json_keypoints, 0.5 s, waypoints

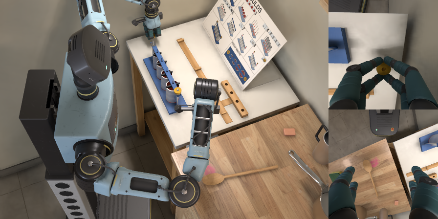R 411 -17 268, 0 0 -100, 0 100 0, 112, tips 19 -66 131, 19 66 131, -19 66 131, -19 -66 131. L 238 591 48, 0 0 -100, -38 93 0, 0, tips 20 8 130, 19 -8 130, -19 -5 129, -19 6 129. Base. Camera 276 -747 1550, 1 53 -85, 100 -1 0
{"right": {"points": [411.0, -16.8, 387.7, 410.9, -83.1, 267.9, 410.8, 48.6, 267.5], "thumb": [18.6, -65.8, 131.2], "index": [18.6, 65.7, 131.2], "middle": [-18.6, 65.7, 131.2], "ring": [-18.6, -65.7, 131.2]}, "left": {"points": [238.3, 590.9, 168.4, 234.6, 600.4, 48.4, 242.2, 581.8, 48.4], "thumb": [19.9, 8.0, 129.8], "index": [18.6, -8.4, 129.6], "middle": [-18.6, -4.9, 128.9], "ring": [-18.6, 5.8, 129.0]}, "base": [0.0, 0.0, 0.000]}

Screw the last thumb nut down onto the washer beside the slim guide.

{"right": {"points": [410.8, -17.4, 387.8, 410.8, -83.5, 267.9, 410.7, 48.2, 267.6]}, "left": {"points": [242.1, 510.0, 288.2, 236.3, 518.4, 168.1, 249.2, 501.1, 168.2], "thumb": [18.9, 9.6, 130.4], "index": [18.6, -8.8, 130.8], "middle": [-18.6, -8.2, 130.1], "ring": [-18.6, 8.4, 130.2]}}
